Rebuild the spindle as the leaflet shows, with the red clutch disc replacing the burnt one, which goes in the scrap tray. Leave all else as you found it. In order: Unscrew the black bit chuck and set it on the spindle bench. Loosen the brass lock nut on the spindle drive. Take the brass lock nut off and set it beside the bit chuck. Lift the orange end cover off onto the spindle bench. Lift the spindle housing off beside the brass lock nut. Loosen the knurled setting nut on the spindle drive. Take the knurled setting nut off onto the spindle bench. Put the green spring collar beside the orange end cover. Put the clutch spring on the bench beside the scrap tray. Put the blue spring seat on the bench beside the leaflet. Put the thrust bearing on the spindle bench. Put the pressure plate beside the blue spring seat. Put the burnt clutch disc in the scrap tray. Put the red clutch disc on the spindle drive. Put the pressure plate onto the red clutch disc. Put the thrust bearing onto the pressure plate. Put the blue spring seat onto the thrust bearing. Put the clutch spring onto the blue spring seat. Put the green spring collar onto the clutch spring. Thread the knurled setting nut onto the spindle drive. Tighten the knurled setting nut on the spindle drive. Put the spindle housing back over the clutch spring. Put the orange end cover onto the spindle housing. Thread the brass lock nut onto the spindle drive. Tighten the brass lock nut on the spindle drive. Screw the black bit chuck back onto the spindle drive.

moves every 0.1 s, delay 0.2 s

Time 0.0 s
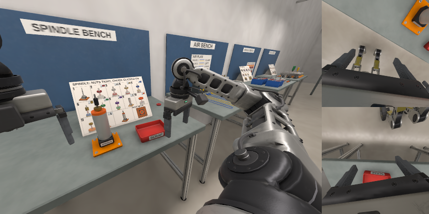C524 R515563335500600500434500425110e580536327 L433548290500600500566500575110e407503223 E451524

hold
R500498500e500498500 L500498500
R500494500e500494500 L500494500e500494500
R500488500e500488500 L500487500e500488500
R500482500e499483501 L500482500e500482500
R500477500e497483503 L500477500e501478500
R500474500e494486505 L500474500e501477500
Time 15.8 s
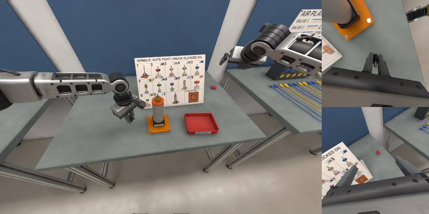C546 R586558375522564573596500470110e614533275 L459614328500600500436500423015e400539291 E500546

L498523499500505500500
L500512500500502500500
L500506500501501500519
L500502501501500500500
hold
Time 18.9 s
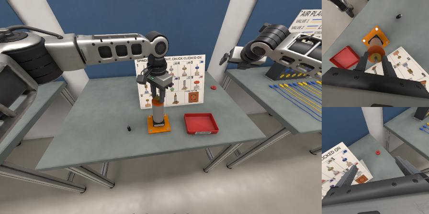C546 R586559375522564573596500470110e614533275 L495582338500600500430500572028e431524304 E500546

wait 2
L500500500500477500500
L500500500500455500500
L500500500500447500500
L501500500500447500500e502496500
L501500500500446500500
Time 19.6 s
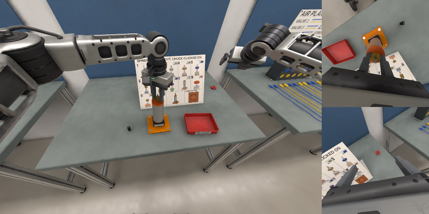C546 R586559375522564573596500470110e614533275 L495582338500600500407500537028e431524304 E500546

L501500500500446500500
L501500500500447500500e502496500
L501500500500447500500
L501500500500446500500
L501501500500446500500e502496500
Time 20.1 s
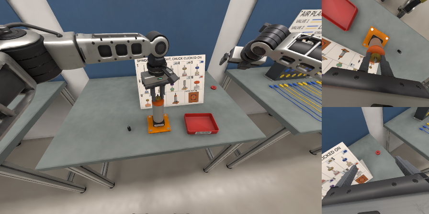C546 R586559375522564573596500470110e614533275 L495581338500600500419500441028e432522304 E500546

L501501501500446500500
L501500501500446500500e501495499
L501500501500447500500
L501500501500447500500e501495499
L501500501500446500500
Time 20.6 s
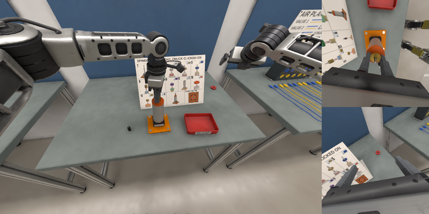C546 R586559375522564573596500470110e614533275 L495581338500600500506500400028e432520304 E500546

L501500501500446500500
L501500501500446500500e501494499
L501500501500446500500
L500500501500446500500
L500500501500446500500e500493498
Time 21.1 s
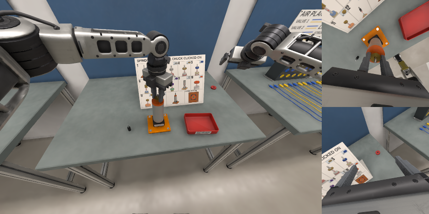C546 R586559375522564573596500470110e614533275 L495582338500600500587500452028e433517303 E500546

L500500501500447500500
L500500501500447500500
L500501501500446500500e503493499
L500501501500446500500
L499501501500446500500
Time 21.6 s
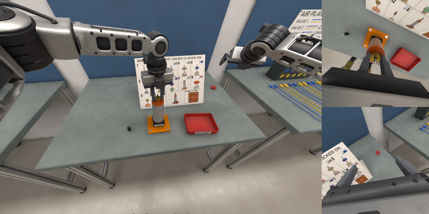C546 R586559375522564573596500470110e614533275 L495581338500600500588500547028e433514303 E500546

L499501501500446500500e502492498
L499501501500446500500
L499501501500450500500
L499501501500469501500
L499501501500489500500
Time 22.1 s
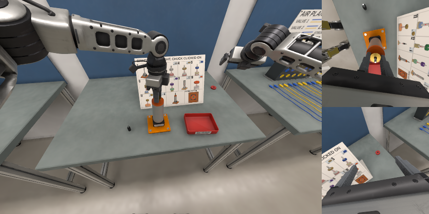C546 R586559375522564573596500470110e614533275 L495581338501600500507500600028e434510302 E500546

L499501501500498500500
hold
L499501500500504500515
L499501500500523500512e501501501
L500500500500543500500
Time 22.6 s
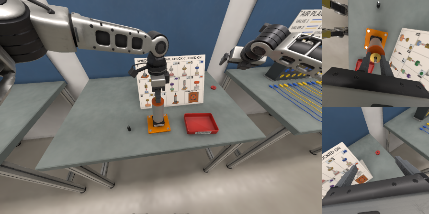C546 R586559375522564573596500470110e614533275 L495581338500600500489500599031e434510302 E500546

L501500500500552500500
L501500500500554500500e499507502
L500500500500554500500
L500500500500554500500
L500500500500554500500e498506501
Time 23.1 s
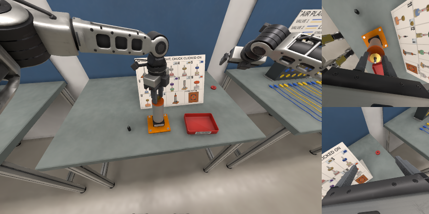C546 R586559375522564573596500470110e614533275 L495582338500600500566500575040e434513303 E500546

L500500500500554500500
L500500500500554500500
L500500500500554500500e499505501
L500500500500553500500
L500500500500553500500
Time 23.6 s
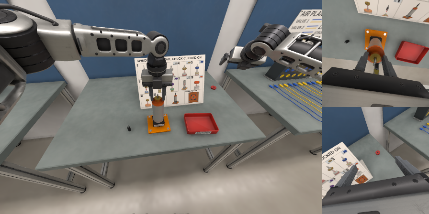C546 R586559375522564573596500470110e614533275 L495582338500600500599500484040e433517303 E500546

L500500500500554500500e498504500
L500500500500554500500
L500500500500554500500
L500500500500554500500e499503500
L500500500500554500500
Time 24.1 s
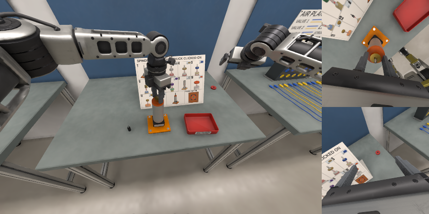C546 R586559375522564573596500470110e614533275 L495582338500600500539500408040e432520304 E500546

L501500500500554500500
L500500500500554500500e499502500
L500500500501554500500
L500500500500554500500
L500500500500554500500e499502500
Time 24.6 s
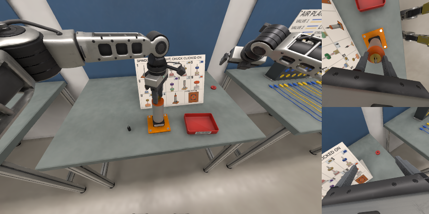C546 R586559375522564573596500470110e614533275 L495581338500600500443500418040e432521304 E500546

L500500500500554500500
L500500500500553500500
L500501500500553500500
L500500500500554500500e500500500
L500500500500554500500
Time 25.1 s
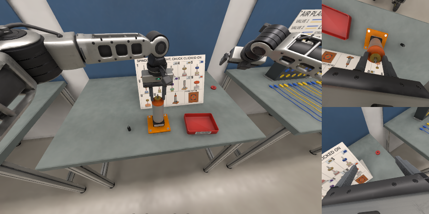C546 R586559375522564573596500470110e614533275 L495582338500600500400500504040e431524304 E500546

L500500500500550500500
L500501500500532500500
L500500501500508500477
L500500500500479500500
L500499499500457500500e499495499
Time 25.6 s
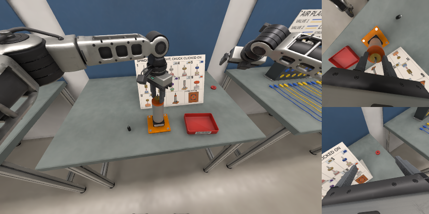C546 R586559375522564573596500470110e614533275 L495582338500600500432500574040e431525304 E500546

L500500500500447500500
L500500500500445500500
L500500500500445500500e501496500
L500500499500446500500
L500500499500446500500
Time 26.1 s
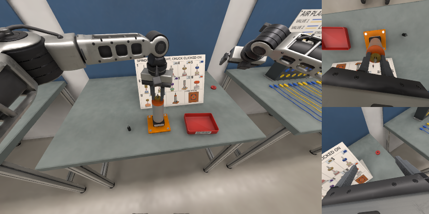C546 R586558375522564573596500470110e614533275 L495581338500600500400500500028e432523304 E500546

L500500500500445500500e501497500
L501500500500445500500
L501500500500446500500e501494499
L501500500500446500500
L501500500500445500500
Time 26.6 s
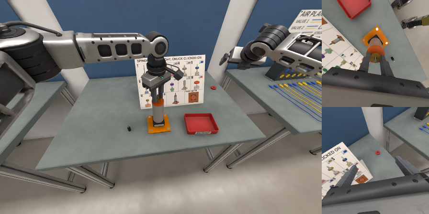C546 R586559375522564573596500470110e614533275 L495582338500600500448500415028e432521304 E500546

L501500500500445500500e502496500
L501500500500446500500
L501500500500446500500e501494499
L501500501500445500500
L501500501500445500500
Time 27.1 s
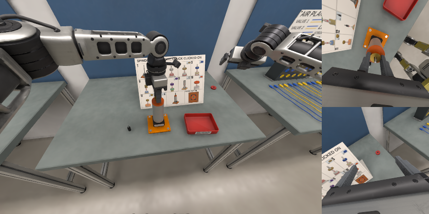C546 R586559375522564573596500470110e614533275 L495581338500600500545500411028e432519304 E500546

L501500501500445500500e502494499
L501500501500446500500
L501500501500446500500
L501500501500445500500e503493499
L501500501500445500500
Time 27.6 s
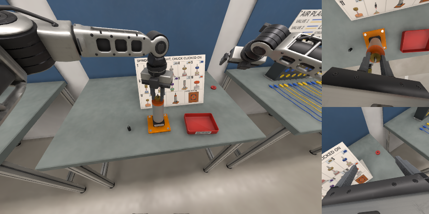C546 R586558375522564573596500470110e614533275 L495581338500600500600500492028e433516303 E500546

L500500501500446500500
L500500501500446500500e503493499
L500500501500445500500
L500500501500445500500
L499500501500445500500e503491498
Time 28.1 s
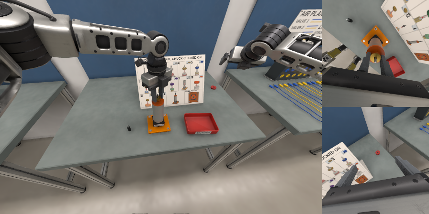C546 R586558375522564573596500470110e614533275 L495581338500600500559500581028e434512302 E500546

L499500500500449500500
L499500500500468500500
hold
hold
hold
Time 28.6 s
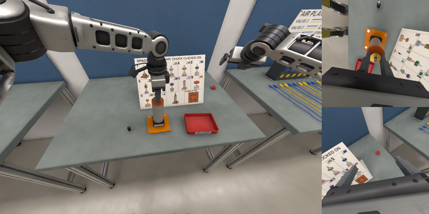C546 R586559375522564573596500470110e614533275 L495581338500600500484500599028e435510302 E500546

L499500500500522500514
L499500500500545500512e497505501
L499500500500553500500
L500500500500554500500
L501500500500554500500e499507502
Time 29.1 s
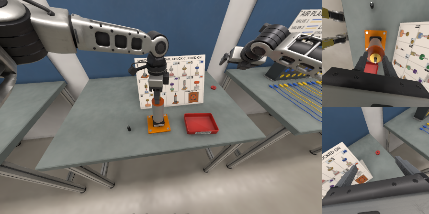C546 R586559375522564573596500470110e614533275 L495581338500600500526500597040e434512302 E500546

L501500500500554500500
L501499500500554500500
L500500500500554500500e499505501
L499500500500554500500
L499500500500554500500
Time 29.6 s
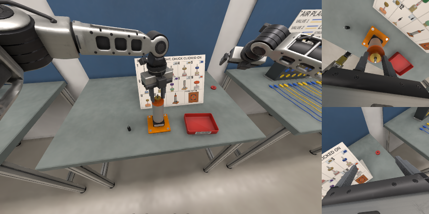C546 R586559375522564573596500470110e614533275 L495581338500600500596500529040e433515303 E500546

L500500500500554500500e499505501
L500500500500554500500
L500500500501554500500
L500501500500553500500e499503500
L500500500500553501500
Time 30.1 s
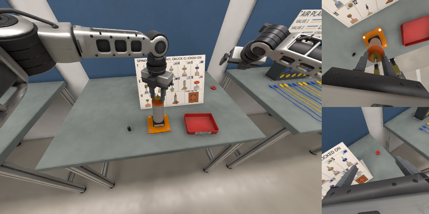C546 R586559375522564573596500470110e614533275 L495581338500600500576500434040e432519304 E500546

L501499500500554501500
L500500500500554500500
L500501500500554499500e498503500
L499501500500554500500
L500499500500554500500
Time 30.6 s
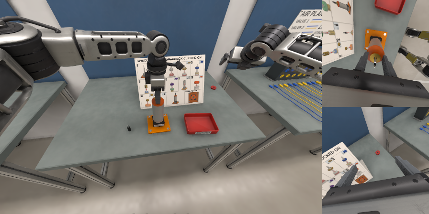C546 R586559375522564573596500470110e614533275 L495581338500600500485500401040e431521304 E500546

L500500500500554500500e499502500
L500500500500554500500
L500500500500554500500
L500500500500554500500
L500500500500554500500e500501500
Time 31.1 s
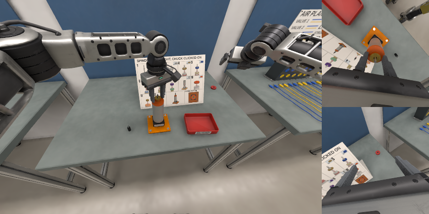C546 R586559375522564573596500470110e614533275 L495581338500600500408500460040e431523304 E500546

L500500500500554500500
L501500500500554500500
L500500500500550500500e499502500
L500500501500531499500
L500500500500507499477
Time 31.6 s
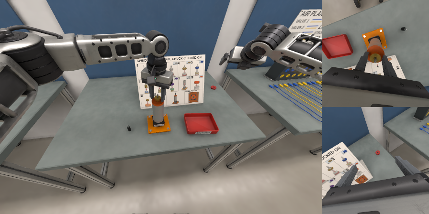C546 R586559375522564573596500470110e614533275 L495581338500600500417500556040e431524304 E500546

L500501500500479500500
L500500500500458500500
L500500501500448500500e502494500
L500500501500446501500
L500500501500446501500
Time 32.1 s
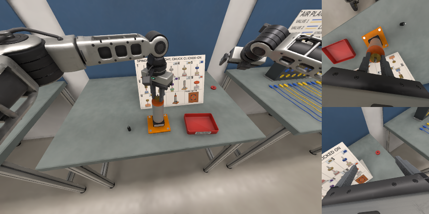C546 R586559375522564573596500470110e614533275 L495581338501600500406501535029e431524304 E500546

L500500500500446500500
L500500500500446500500e501497500
L500500500500446501500
L500500500500446500500e500494499
L500500500500446500500
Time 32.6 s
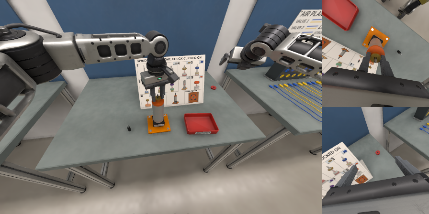C546 R586559375522564573596500470110e614533275 L495581338500600500420500439029e431522304 E500546

L500500500500446500500
L500500500500446500500e502496500
L500500500500446500500
L500500500500446500500e501494499
L500500500500446500500
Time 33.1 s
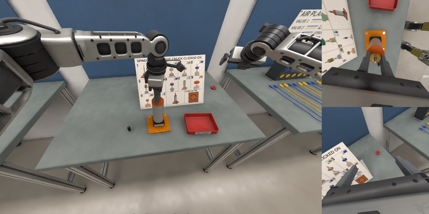C546 R586559375522564573596500470110e614533275 L495581338500600500509500400029e432520304 E500546

L500501500500446500500
L500501500500446500500e501495499
L500501500500446500500
L500501499500446500500
L500501499500446500500e501494499
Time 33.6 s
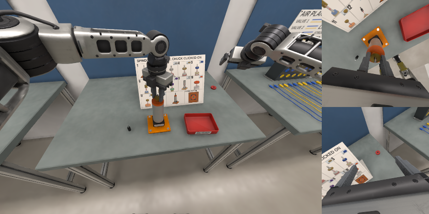C546 R586559375522564573596500470110e614533275 L495581338500600500589500455029e433517303 E500546

L501501499500446500500
L501501500500446500500
L500500500500446499500e502493499
L500500499500446499500
L500500500500446500500
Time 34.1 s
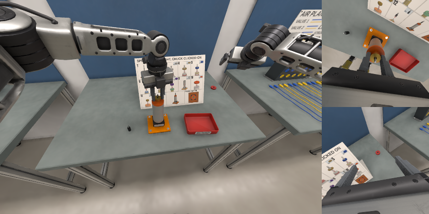C546 R586559375522564573596500470110e614533275 L495581338500600500586500551029e433514303 E500546

L501500500500446500500e503492498
L501500500500446500500
L501500500500450500500
L500501500500468500500
hold
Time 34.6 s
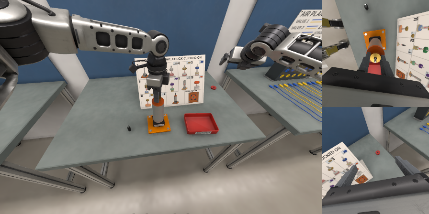C546 R586559375522564573596500470110e614533275 L495581338500600500503500600029e435511302 E500546

hold
L501501501500500500500
hold
hold
L500501500500523500514e499500500
L500501500500545500512
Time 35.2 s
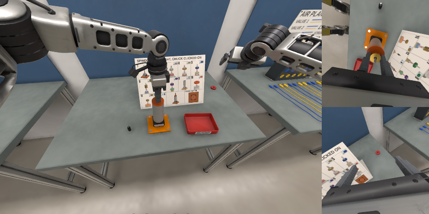C546 R586559375522564573596500470110e614533275 L495581338500600500483500599029e435510302 E500546

L500500500500554500500
L500500501500554500500e497507501
L500500500500554500500
L500499500500554500500
L500500500500554500500e498505501
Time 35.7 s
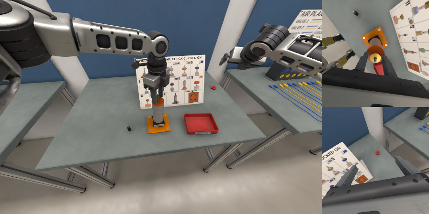C546 R586559375522564573596500470110e614533275 L495581338500600500569500572041e434514303 E500546

L500500500500554500500
L500500500500554500500
L499500500500554500500e499505501
L499500500500553500500
L500500500500553500500
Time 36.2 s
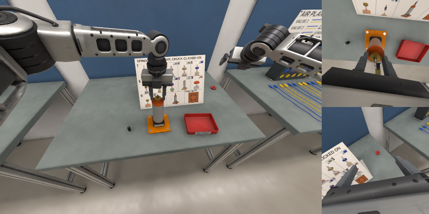C546 R586559375522564573596500470110e614533275 L495581338500600500598500479041e432517303 E500546

L500500500500554500500e500504501
L500500500500554500500
L500500500500554500500
L500501500500554500500e500504501
L500500501500554500500
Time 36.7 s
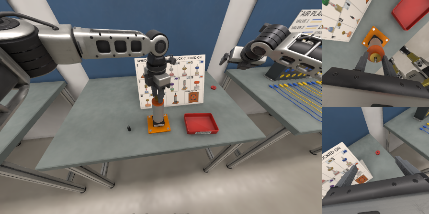C546 R586559375522564573596500470110e614533275 L495581338500600500535500406041e432520304 E500546

L500500500500554500500
L501501500500554500500e500503500
L501500500500554500500
L501499500501554500500
L500499500501554500500
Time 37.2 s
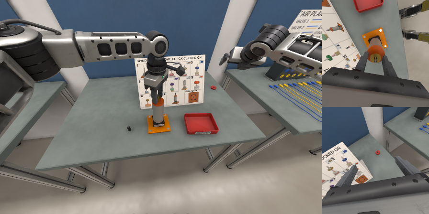C546 R586559375522564573596500470110e614533275 L495581338500600500439500421041e432521304 E500546

L499500500500554500500e499501500
L500500500500554500500
L500500500500553500500
L499501500500553500500e499502500
L499500500500554500500
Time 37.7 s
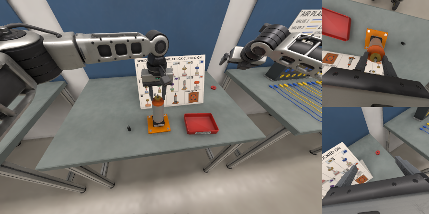C546 R586559375522564573596500470110e614533275 L495581338500600500400500509041e431524304 E500546

L500500500500551500500
L500500500500532500500
L500500500500507500476
L500500500500479500500e501496500
L500500500500457500500
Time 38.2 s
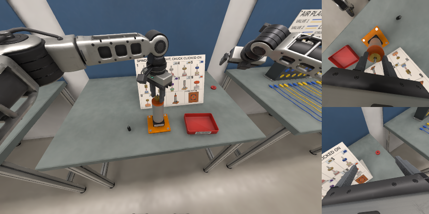C546 R586559375522564573596500470110e614533275 L495581338500600500427500569039e431525304 E500546

L500500500500448500500
L500500500500446500500e501497500
L500500500500446500500
L500500501500446500500
L500500501500446500500e502495500
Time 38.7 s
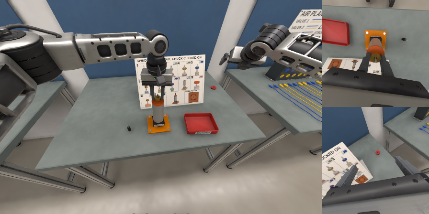C546 R586559375522564573596500470110e614533275 L495581338500600500401500485029e431523304 E500546

L500500501500446500500
L500500501500446500500
L500500501500446500500e502496500
L500500500500446500500
L500500500500446500500
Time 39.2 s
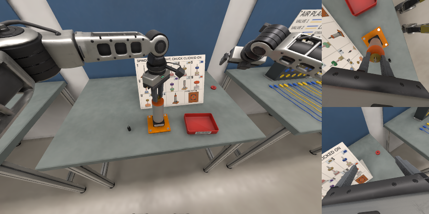C546 R586559375522564573596500470110e614533275 L495581338500600500460500408029e432521304 E500546

L500500500500446500500e502495500
L500500500500446500500
L500501500500446500500
L500501501500446500500e502494499
L500501500500446500500
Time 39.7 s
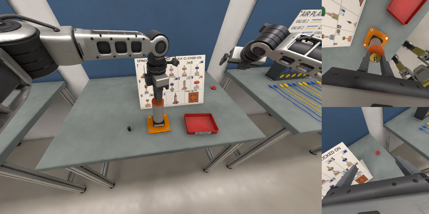C546 R586559375522564573596500470110e614533275 L495581338500600500556500417029e432520304 E500546

L500501500500446500500
L500501500500446500500e501495499
L500501500500446500500
L500501500500446500500e501494499
L500500500500446500500
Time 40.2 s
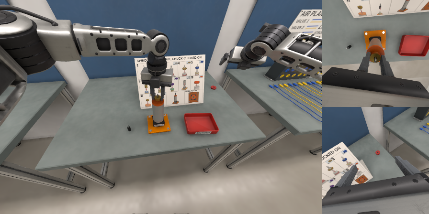C546 R586558375522564573596500470110e614533275 L495581338500600500600500504029e433516303 E500546

L500500500500446500500e503493499
L500500500500446500500
L501500500500446500500
L501500500500446500500e502492498
L501500500500446500500
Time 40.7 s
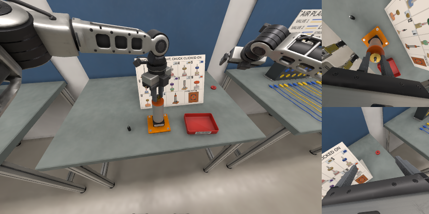C546 R586559375522564573596500470110e614533275 L495581338500600500550500587029e434513303 E500546

L500501500500450500500
L500501500500469500500
L500501500500489500500
hold
hold
